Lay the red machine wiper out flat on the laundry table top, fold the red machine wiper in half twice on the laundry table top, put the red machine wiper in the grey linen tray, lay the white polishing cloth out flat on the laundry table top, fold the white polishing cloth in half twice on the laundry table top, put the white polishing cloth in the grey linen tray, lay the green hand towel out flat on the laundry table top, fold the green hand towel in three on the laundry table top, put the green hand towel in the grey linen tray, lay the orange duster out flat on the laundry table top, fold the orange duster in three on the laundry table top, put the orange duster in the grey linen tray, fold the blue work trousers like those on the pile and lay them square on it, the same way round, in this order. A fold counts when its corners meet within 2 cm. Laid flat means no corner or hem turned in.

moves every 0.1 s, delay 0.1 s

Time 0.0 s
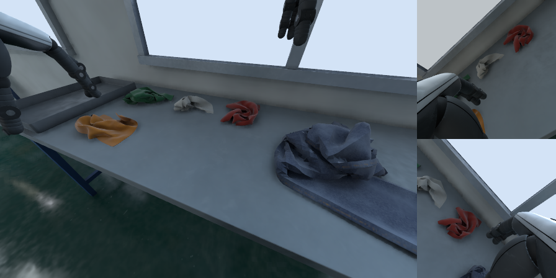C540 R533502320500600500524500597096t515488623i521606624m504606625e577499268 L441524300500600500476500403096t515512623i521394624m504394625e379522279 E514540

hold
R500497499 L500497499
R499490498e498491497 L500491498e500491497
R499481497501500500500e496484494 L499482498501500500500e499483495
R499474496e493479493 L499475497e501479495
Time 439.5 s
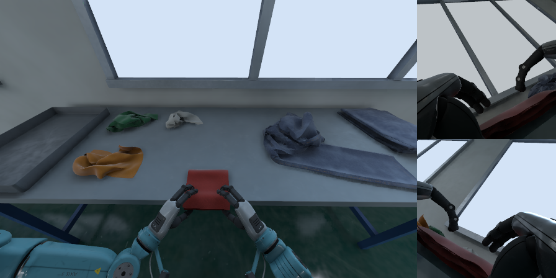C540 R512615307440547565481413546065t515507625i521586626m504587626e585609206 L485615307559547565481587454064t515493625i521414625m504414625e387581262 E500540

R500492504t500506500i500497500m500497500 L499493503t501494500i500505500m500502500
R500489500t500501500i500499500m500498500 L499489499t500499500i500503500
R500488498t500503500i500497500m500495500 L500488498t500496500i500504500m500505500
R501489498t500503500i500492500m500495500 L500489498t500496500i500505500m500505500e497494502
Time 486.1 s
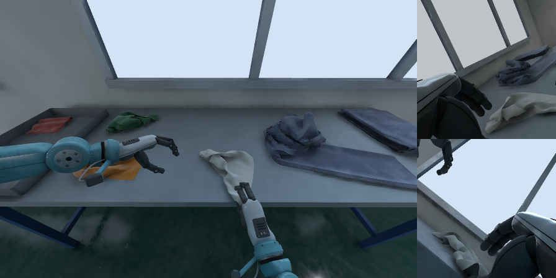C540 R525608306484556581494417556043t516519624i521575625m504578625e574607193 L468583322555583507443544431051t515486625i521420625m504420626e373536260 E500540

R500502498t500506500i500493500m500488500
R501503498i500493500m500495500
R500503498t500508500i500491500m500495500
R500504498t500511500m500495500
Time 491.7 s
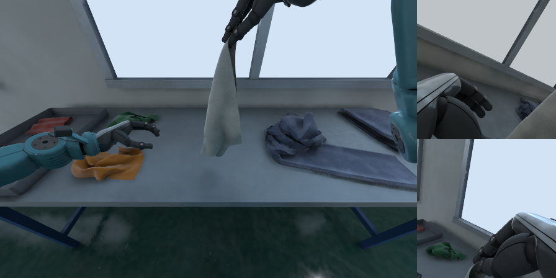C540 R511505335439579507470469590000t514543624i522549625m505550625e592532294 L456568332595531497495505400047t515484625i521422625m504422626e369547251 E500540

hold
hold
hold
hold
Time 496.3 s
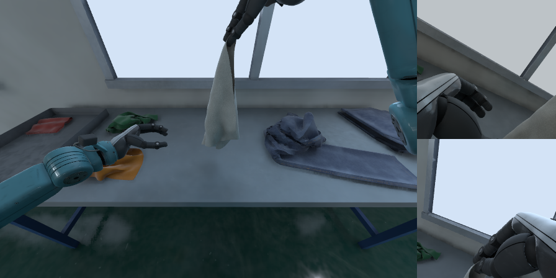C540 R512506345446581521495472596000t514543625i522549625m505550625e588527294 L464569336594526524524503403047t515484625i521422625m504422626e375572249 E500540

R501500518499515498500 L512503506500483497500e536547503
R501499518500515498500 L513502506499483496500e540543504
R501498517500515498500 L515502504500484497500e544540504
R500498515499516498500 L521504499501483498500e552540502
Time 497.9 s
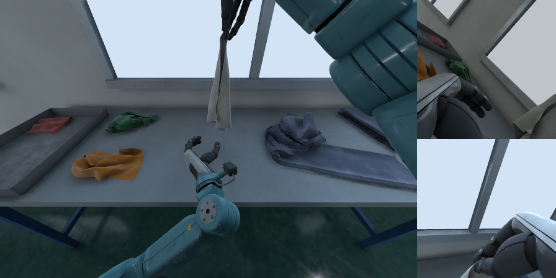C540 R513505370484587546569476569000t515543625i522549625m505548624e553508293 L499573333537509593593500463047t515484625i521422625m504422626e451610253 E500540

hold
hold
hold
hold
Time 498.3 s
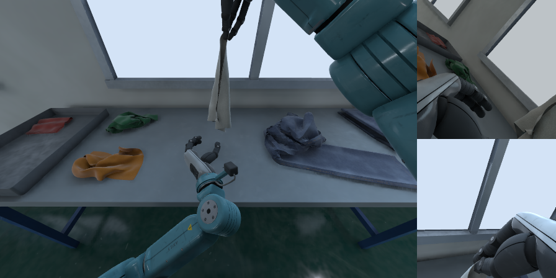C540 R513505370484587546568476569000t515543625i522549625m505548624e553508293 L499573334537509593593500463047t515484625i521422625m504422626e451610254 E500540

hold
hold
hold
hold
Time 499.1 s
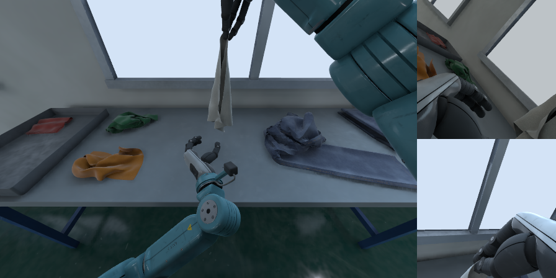C540 R513505370484587546568476569000t515543625i522549625m505548624e553508293 L499573334537509592593500463047t515484625i521422625m504422626e451610254 E500540

hold
hold
hold
hold
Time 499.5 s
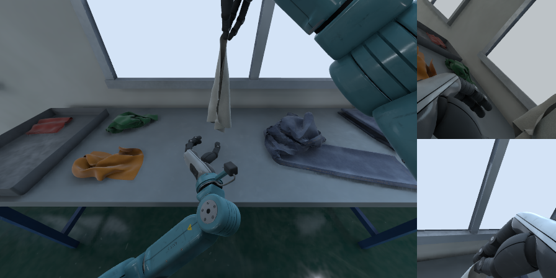C540 R513505370484587546568476569000t515543625i522549625m505548624e553508293 L499573334537509593593500463047t515484625i521422625m504422626e451610254 E500540

L500498501i500501500
L499487506e498493517
L499476512t500499500m500501500e495484533
L499471515500501500500e494478540
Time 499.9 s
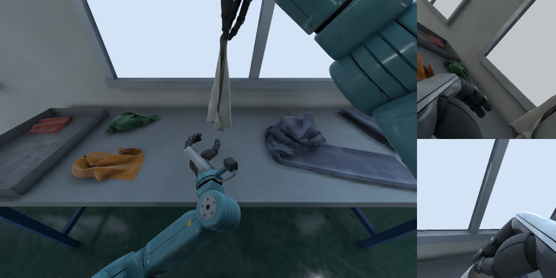C540 R513505370484587546568476569000t515543625i522549625m505548624e553508293 L499568336537508593593500463047t515484625i521423626m504422626e450607260 E500540

L500470516i500501500e494476540
L499470516e494473539
L499471517t500499500m500501500e494472535
L498471516500501500500e496473529
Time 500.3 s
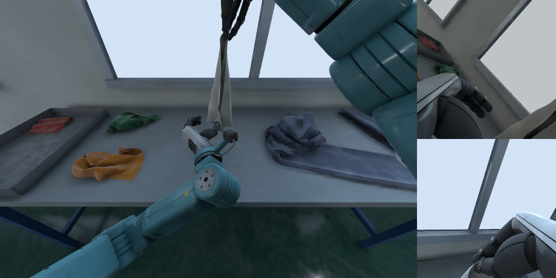C540 R513505370484587546568476569000t515543625i522549625m505548624e553508293 L498557342538508592593500462045t515483625i521424626m504423626e448599273 E500540

L498471515i500501500e499476523
L499472515e501477520
L500472515500501500500t500499500e499474521
L500471515e499474519
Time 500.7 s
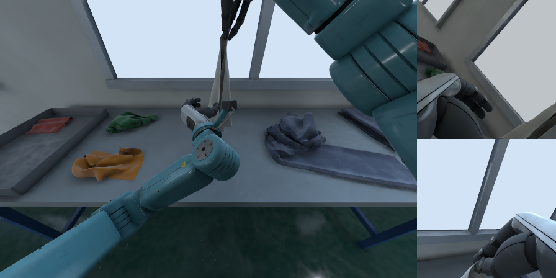C540 R513505370484587546568476569000t515543625i522549625m505548624e553508293 L498545349539509592592500461044t515483625i521424626m504424626e448588284 E500540

L499471516500501500500i500501500m500501500e499474517
L499472516e501476514
L499474515e499476514
L500484509500501500500e498483509
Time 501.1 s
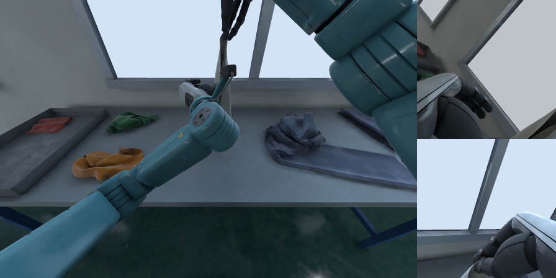C540 R513505370484587546568476569000t515543625i522549625m505548624e553508294 L498532356540509591592500460042t515482625i521425626m504425625e447574292 E500540

L499494503
hold
hold
hold
L500500500
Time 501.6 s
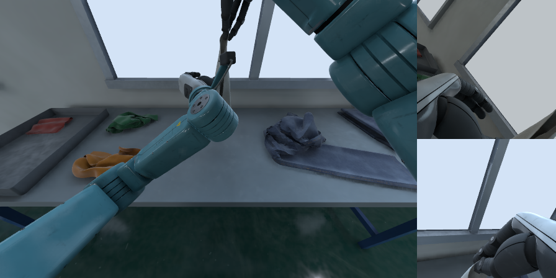C540 R513505370484587546568476569000t515543625i522549625m505548624e553508293 L498531357540509591591500459042t515482625i521425626m504425625e447573293 E500540

hold
L503498502
L507496506e501487506
R500500500 L511493509e501479509
L511492510e501477509
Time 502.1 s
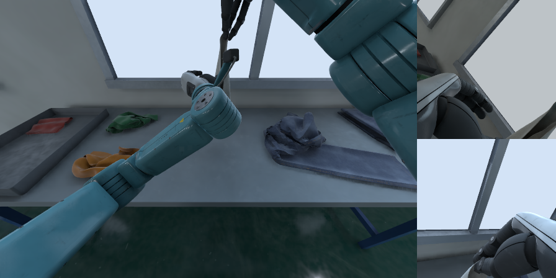C540 R513505370484587546568476569000t515543625i522549625m505548624e553508293 L500529359540509591591500460042t515482625i521425626m504425625e447568295 E500540

L509494509e502481507
L506497510e501486505
L505499511e500489503
L504499510e500490502
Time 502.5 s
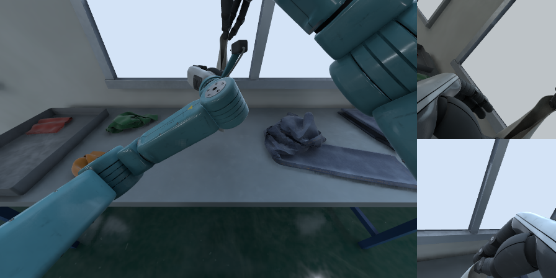C540 R513505370484587546568476569000t515543625i522549625m505548624e553508293 L503527364540508591591500460042t515482625i521425626m504425625e448562297 E500540

L503500509t500498500i500501500m500501500e501493502
L502502508e501497501
L502504507t500497500i500502500e501499500
L501503506t500498500i500501500m500501500
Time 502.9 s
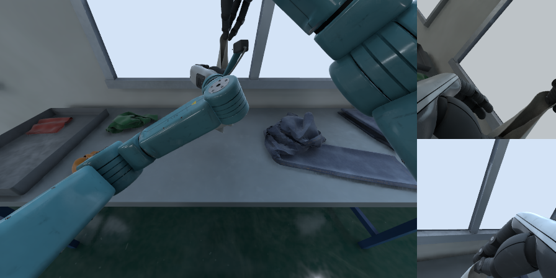C540 R513505370484587546568476569000t515543625i522549625m505548624e553508293 L504528367540509591591500460040t515481625i521426625m504426625e448560298 E500540

L500505504500499500500
L500509501500498500500t500494498i500504499m500503499e500501500
L499512499500497500500t500497500i500503500m500502500e499501500
L498513498500497500500t500496500i500505500m500505500e499503500
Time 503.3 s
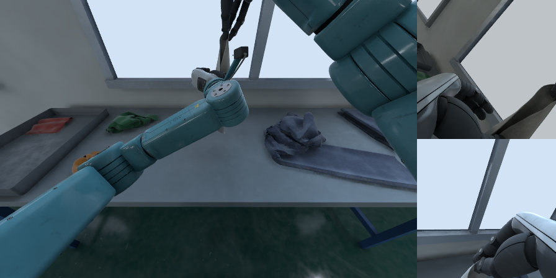C540 R513505370484587546568476569000t515543625i522549625m505548624e553508293 L504531368538508592592500462032t516476624i521430625m504428625e448560298 E500540

L498513498500497500500
L499513498500497500500t500496500i500505500m500505500
L499510499500497500500t500498500i500501500m500501500
Lt500490498i500506499m500503499
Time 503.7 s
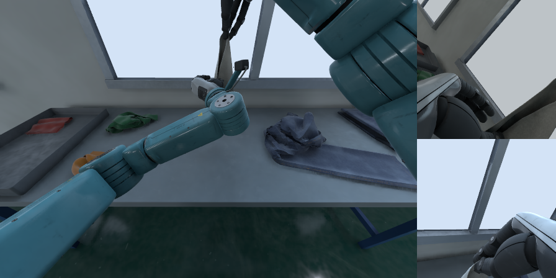C540 R513505370484587546568476569000t515543625i522549625m505548624e553508293 L503536367534508594594500466024t516473624i521434625m504433625e448563297 E500540

Lt500499500i500501500m500501500
Lt500493498i500505499m500503499
Lt499503501i500499501m500501501
Lt500498500i500501500m500501500
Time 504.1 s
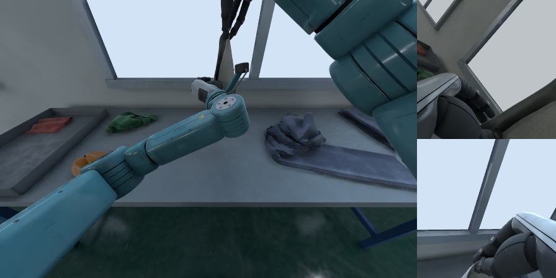C540 R513505370484587546568476569000t515543625i522549625m505548624e553508293 L503537367533508594594500466016t516467623i521438625m504435625e449563297 E500540

Lt500504501i500498500
hold
hold
hold
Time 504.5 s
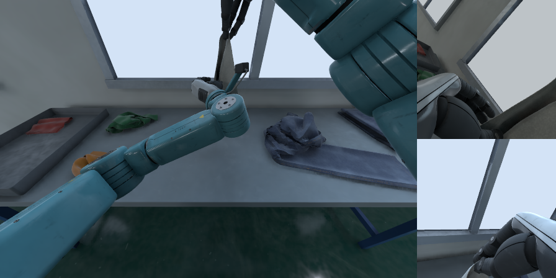C540 R513505370484587546568476569000t515543625i522549625m505548624e553508293 L503537367533508594594500466020t515471624i521436625m504436625e449563297 E500540

hold
hold
hold
hold
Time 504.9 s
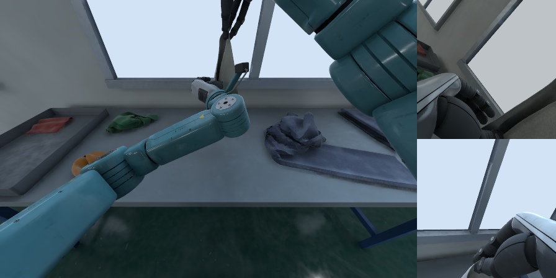C540 R513505370484587546568476569000t515543625i522549625m505548624e553508293 L503537367534508594594500466020t515471624i521436625m504436625e449563297 E500540

hold
hold
hold
hold
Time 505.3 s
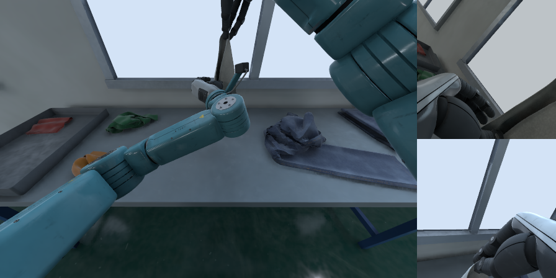C540 R513505370484587546568476569000t515543625i522549625m505548624e553508293 L503537367534508594594500466021t515471624i521436625m504436625e449563297 E500540

hold
hold
hold
hold
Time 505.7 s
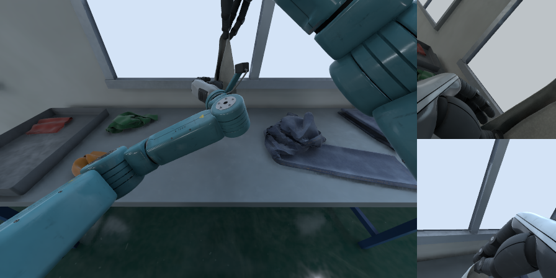C540 R513505370484587546568476569000t515543625i522549625m505548624e553508293 L503537367533508594594500466021t515471624i521436625m504436625e449563297 E500540

hold
hold
hold
hold
hold
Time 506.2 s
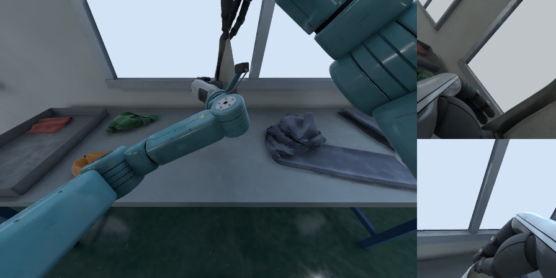C540 R513505370484587546568476569000t515543625i522549625m505548624e553508293 L503537367533508594594500466021t515471624i521436625m504436625e449563297 E500540

L498507499
L496514498500499500500
L495517497
L495515497500499500500
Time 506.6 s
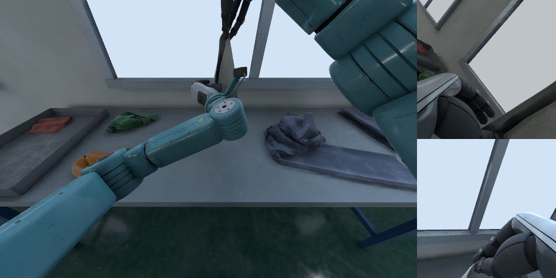C540 R513505370484587546568476569000t515543625i522549625m505548624e553508293 L502539367533508594594500467021t515471624i521436625m504436625e448565296 E500540

L494515497500499500500
L494516496500499500500e493507497
L494517496500499500500e493508497
L494516497500499500500e496513495
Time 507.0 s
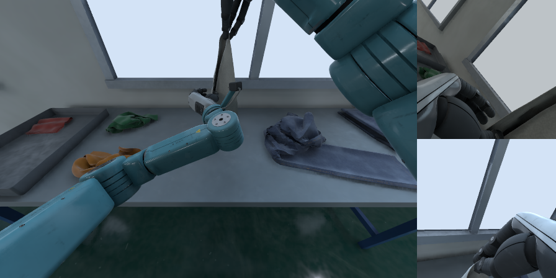C540 R513505370484587546568476569000t515543625i522549625m505548624e553508293 L500546365532508594595500468021t515471624i521436625m504436625e445569295 E500540

L494514498e498516493
L494511498e498513494
L495510497
L494510497
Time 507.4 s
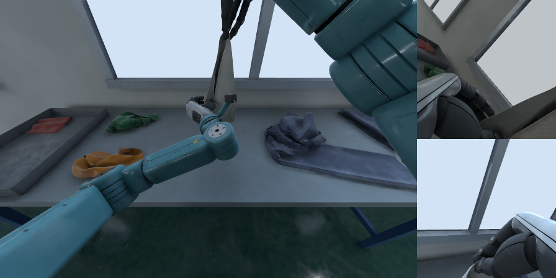C540 R513505370484587546568476569000t515543625i522549625m505548624e553508293 L497552364531508595595500469021t515471624i521436625m504436625e443574293 E500540

L494510498
L495510498
hold
L499502500
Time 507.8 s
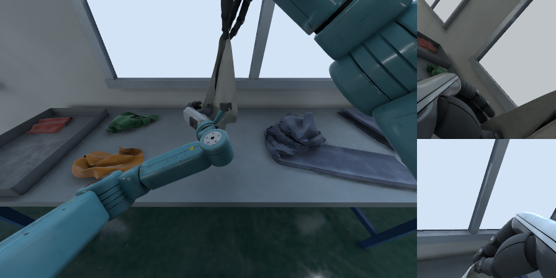C540 R513505370484587546568476569000t515543625i522549625m505548624e553508293 L495556363531508595595500469021t515471624i521436625m504436625e441578291 E500540

hold
hold
hold
hold
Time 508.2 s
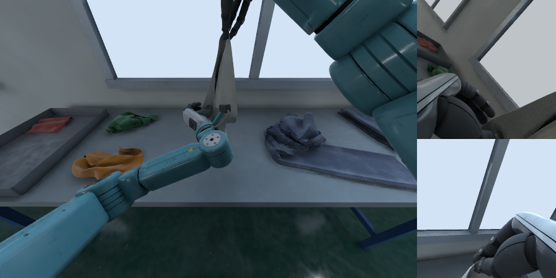C540 R513505370484587546568476569000t515543625i522549625m505548624e553508293 L495557363531508595595500469021t515471624i521436625m504436625e440578291 E500540

hold
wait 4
L496502502500504500500t500503500i500497500m500497500
L492503504500509500500i500496500m500496500
L490504506500512500500t500508500i500491500m500491500
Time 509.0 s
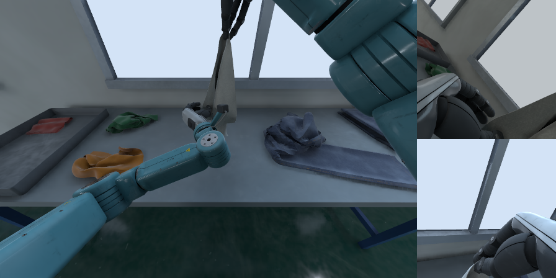C540 R513505370484587546568476569000t515543625i522549625m505548624e553508293 L494557364536508593593500463025t515473624i521433625m504433625e436579290 E500540

L491504506500513500500t500503500i500497500m500497500
L495504505500514500500t500507500i500494500m500494500e476510490
L498506503500515500500t500503500i500498500m500498500e479514487
L499506503500516500500t500505500i500495500m500495500e477509489
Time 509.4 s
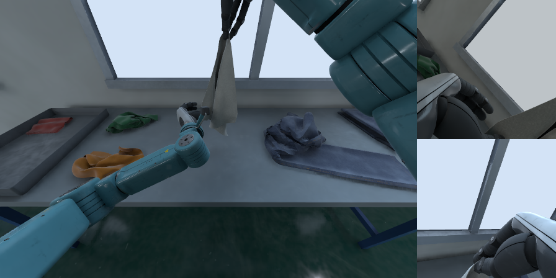C540 R513505370484587546568476569000t515543625i522549625m505548624e553508294 L492560366554509584584500446038t515480624i521427625m504426625e426582287 E500540

L499506503500516500500i500498500m500498500
L499506504500516500500i500498500m500498500e477502491
L500506503500517500500e480504489
L500506503500517500500
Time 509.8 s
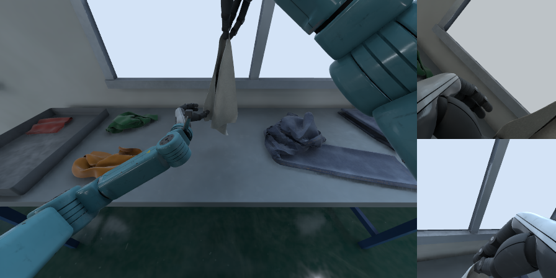C540 R513505370484587546568476569000t515543625i522549625m505548624e553508293 L493562367572509568569500427043t515482624i521424625m504424625e417584283 E500540

L500506504500516500500t500499500
L500506504500516500500t500495500i500502500m500501500
L500505503500515500500t500499500i500501500
L499503502500510500500t500497500i500502500
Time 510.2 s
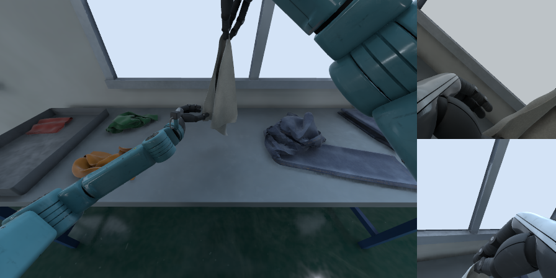C540 R513505370484587546568476569000t515543625i522549625m505548624e553508293 L493564367586509550550500413040t515480624i521425625m504424625e409581281 E500540

Lt500502500i500500501
hold
Li500499500
hold
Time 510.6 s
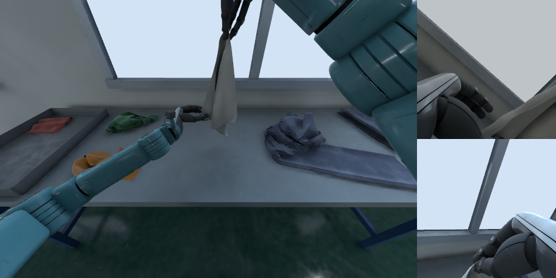C540 R513505370484587546568476569000t515543625i522549625m505548624e553508294 L493565367588509547547500412041t515481624i521425626m504425625e407580281 E500540

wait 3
L501501499t500496500i500504500m500504500
L502503497t500494500m500501500
L502503496t500498500i500501500m500501500
L502503496t500496500i500505500m500505500
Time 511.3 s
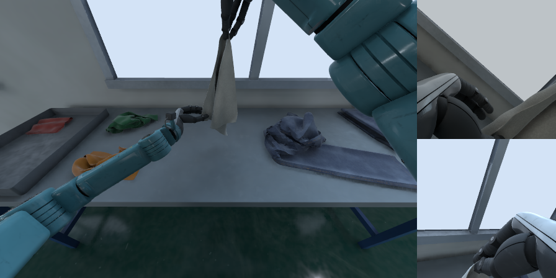C540 R513505370484587546568476569000t515543625i522549625m505548624e553508293 L494566367588509547547500412035t515477624i521428625m504426625e408581281 E500540

L502502497t500496500m500510500
L502501497t500494500i500507500m500511500
L501500497t500490500i500505500m500505500
L501500497t500490500i500505500m500505500
